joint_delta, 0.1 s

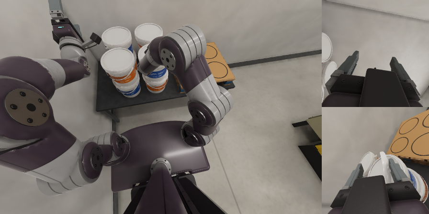R joints -29 15 28 101 72 -60 6, 565 -117 461, 85 -46 -25, -51 -59 -63, 76. L joints 6 -17 30 117 0 -54 86, 527 238 675, 96 10 24, -23 -10 97, 94. Torso joints 548. Base. Camera -1 -11 900, 39 -8 -92, -19 -98 0

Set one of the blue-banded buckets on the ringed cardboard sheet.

R499522446477575549334492 B500500500
